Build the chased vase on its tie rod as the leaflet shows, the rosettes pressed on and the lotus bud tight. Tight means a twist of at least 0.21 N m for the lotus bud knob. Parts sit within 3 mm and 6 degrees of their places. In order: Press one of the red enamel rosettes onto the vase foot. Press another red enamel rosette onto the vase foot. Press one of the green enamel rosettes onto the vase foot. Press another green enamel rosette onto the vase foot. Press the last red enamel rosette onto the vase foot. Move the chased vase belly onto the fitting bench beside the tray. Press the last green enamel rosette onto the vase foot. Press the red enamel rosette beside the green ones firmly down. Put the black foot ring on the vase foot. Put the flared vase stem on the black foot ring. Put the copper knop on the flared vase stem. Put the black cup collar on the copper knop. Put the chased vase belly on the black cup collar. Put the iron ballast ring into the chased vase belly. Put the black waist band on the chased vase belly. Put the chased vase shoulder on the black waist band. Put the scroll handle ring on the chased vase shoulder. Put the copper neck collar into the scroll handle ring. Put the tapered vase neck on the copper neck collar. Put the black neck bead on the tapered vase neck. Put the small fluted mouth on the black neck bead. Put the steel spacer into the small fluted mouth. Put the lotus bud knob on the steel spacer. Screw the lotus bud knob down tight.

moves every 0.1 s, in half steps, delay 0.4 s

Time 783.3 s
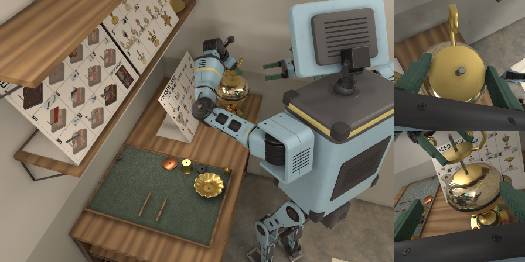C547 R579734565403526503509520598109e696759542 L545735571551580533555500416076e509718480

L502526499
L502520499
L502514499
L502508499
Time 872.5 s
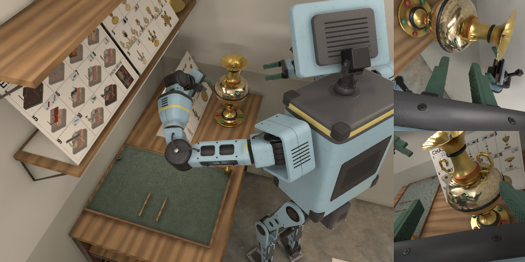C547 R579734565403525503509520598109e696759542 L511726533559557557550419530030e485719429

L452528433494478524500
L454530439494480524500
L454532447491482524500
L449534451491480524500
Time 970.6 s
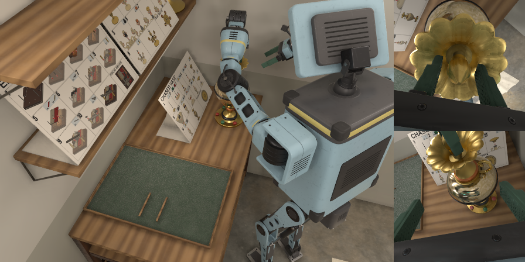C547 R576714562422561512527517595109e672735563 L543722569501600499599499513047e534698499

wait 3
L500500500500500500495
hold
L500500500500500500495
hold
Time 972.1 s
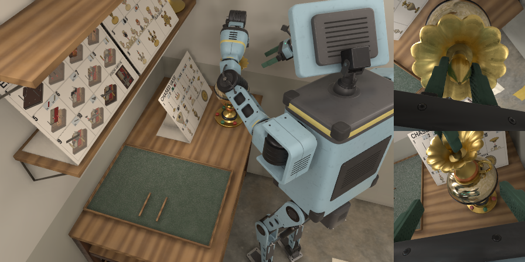C547 R576714562422561512527517595109e672735563 L543722569502600500596499526030e534698499

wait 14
L500500500500510500500
L500500500500540500500
L500500500500568500500
L500500500500578500500
L500500500500578500500
L500500500500578500500
L500500500500580500500
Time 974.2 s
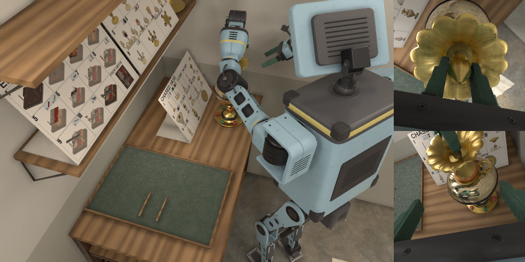C547 R575714562422561512527517595109e672736563 L543722569501600499600499499030e534698499

L500500500500580500500
L500500500500580500500
L500500500500580500500
L500500500500580500500
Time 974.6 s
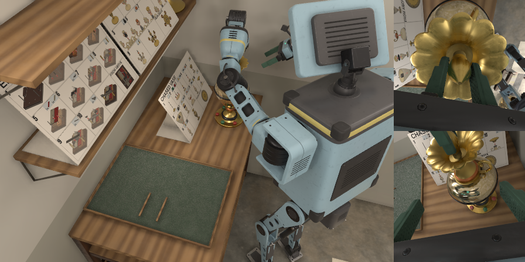C547 R576714562422561512527517595109e672735563 L542722569501600499586499450030e534697499

L500500500500578500500
L500500500500578500500
L500500500500580500500
L500500500500580500500
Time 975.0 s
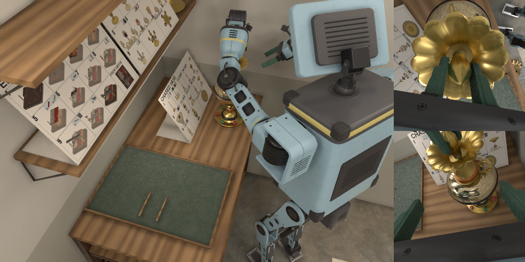C547 R576714562422561512527517595109e672736563 L542722570500600498535499406030e534695499

L500500500501578502500
L500500500501578502500
L500500500500580500500
L500500500500580500500
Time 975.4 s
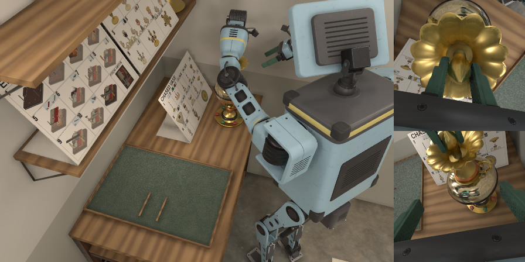C547 R576714562422561512527517595109e672735563 L542722570499600499477499403030e534694499

L500500500500580500500
L500500500500580500500
L500500500500570500500
L500500500500538500500
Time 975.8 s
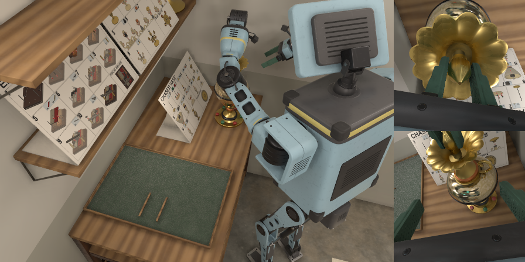C547 R575714562422561512527517595109e672736563 L543722570498600500426499432030e533694498

L500500500500512500500
hold
hold
L500500500500500500516e508512503
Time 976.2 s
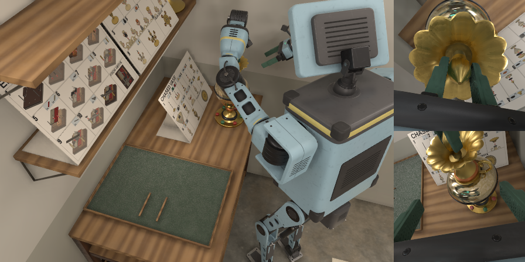C547 R575714562422561512527517595109e672736563 L543722570498600501404499473030e532694498

hold
hold
hold
hold
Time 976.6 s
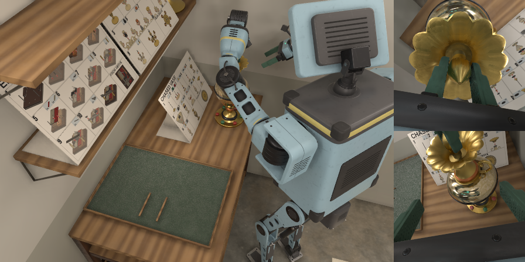C547 R576714562422561512527517595109e672735563 L543722570498600501403499474032e533695498

hold
hold
hold
hold
hold
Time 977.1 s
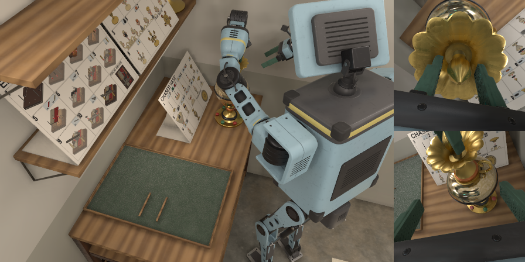C547 R576714562422561512527517595109e672735562 L543722570498600501404499474046e533695499

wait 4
L500500500500500500495
hold
L500500500500500500495
L500500500500500500495
hold
L500500500500500500495
hold
L500500500500500500495
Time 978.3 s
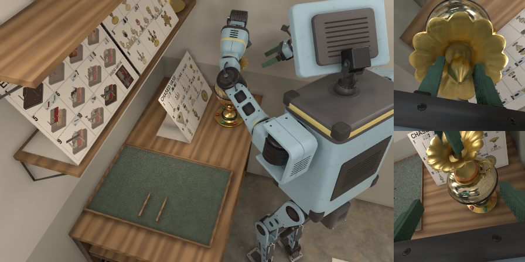C547 R576714562422561512527517595109e672735562 L543722570498600501404499474036e533695499

hold
L500500500500500500495
hold
L500500500500500500504
